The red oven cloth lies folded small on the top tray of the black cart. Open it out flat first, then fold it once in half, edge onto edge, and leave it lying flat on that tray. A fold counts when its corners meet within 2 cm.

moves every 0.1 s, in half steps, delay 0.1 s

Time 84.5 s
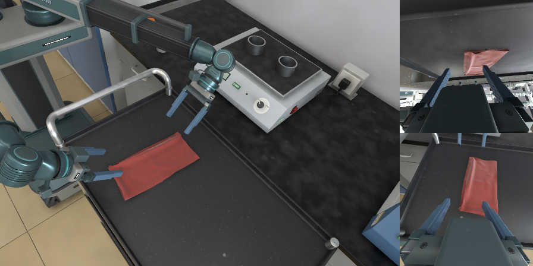C553 R457670346555569548566500425079e406627335 L501670385446569452567500425080e512627427

R496496501500500500500
hold
hold
hold
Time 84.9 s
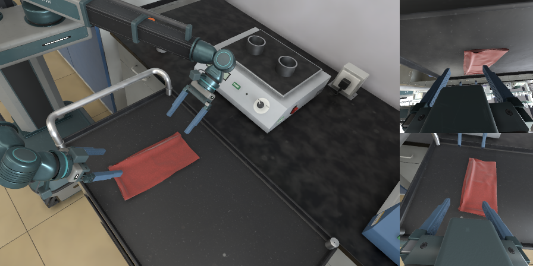C553 R457670346555569548566500425079e406627335 L500670385445568452567500425080e512627427

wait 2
R497492500 L500490500
R497480500e502482499 L500478500e502482499
R498462501e502468499 L497462500e502468499
R498448501e500458497 L496448501e503458500
R498442501e499456496 L498440501e504456502
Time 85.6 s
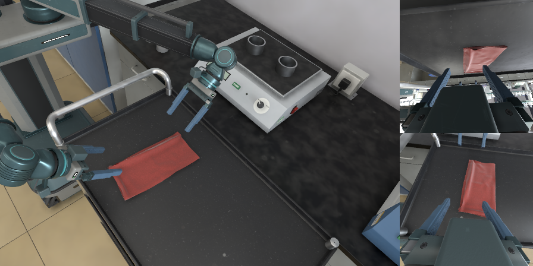C553 R457665346555568548566500425079e406620335 L500665385445568452567500425080e512620427

R498440501e498456494 L498440501e507456503
R498446501e500456497 L498444501e503456500
R497458500e506458501 L498456501e498458497
R498474501e506472501 L498474501e496472495
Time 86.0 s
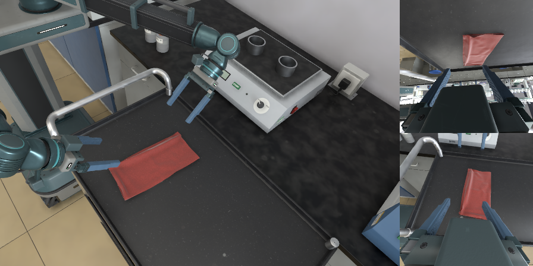C553 R457655346555567549566500425079e405613334 L500655385445567451567500425080e513613428

R498490501
hold
hold
hold
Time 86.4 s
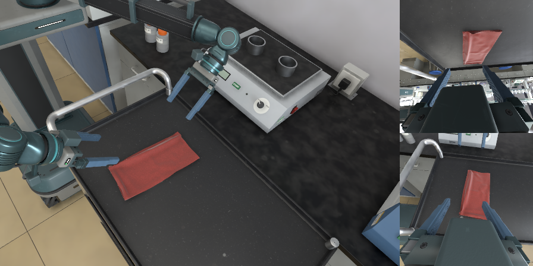C553 R457652346555569548566500425079e406609335 L500652385446569452567500425080e512609427

hold
hold
hold
hold
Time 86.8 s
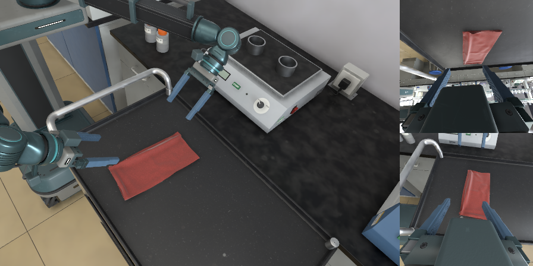C553 R457652346555569548566500425079e406609335 L500652385446569452567500425080e512609427

hold
hold
hold
hold
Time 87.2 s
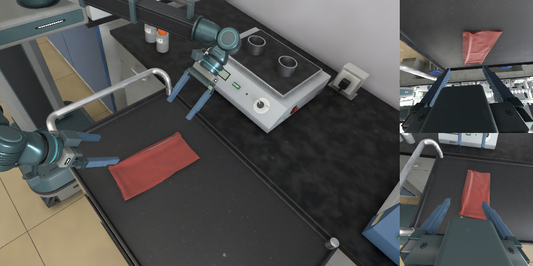C553 R457652346555569548566500425079e406609335 L500652385446569452567500425080e512609427

done
